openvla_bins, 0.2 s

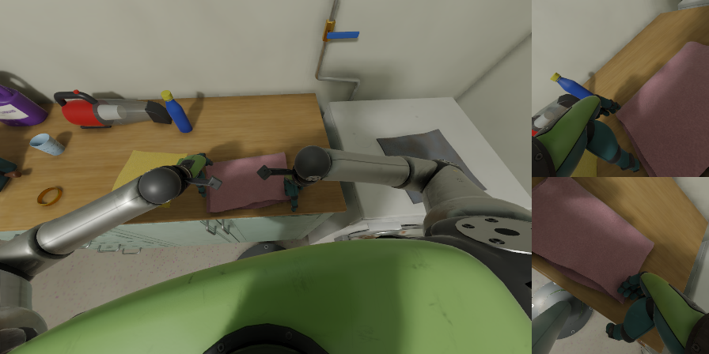R 81 72 569, 4 82 57, -9 -57 82, 60, tips 15 9 124, 21 84 126, 4 85 125, -12 85 121, -28 87 109. L -194 3 580, 1 41 91, -2 91 -41, 96, tips 15 9 124, 21 -103 125, 4 -103 126, -12 -104 122, -28 -101 104. Camera 1431, 0 -45 -89

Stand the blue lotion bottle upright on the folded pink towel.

128 128 127 128 128 128 173 128 128 128 128 128 128 128 128 128 128 128 128 128 128 128 127 125 126 128 128 128 240 128 123 129 128 130 128 128 131 128 128 131 128 128 131 130
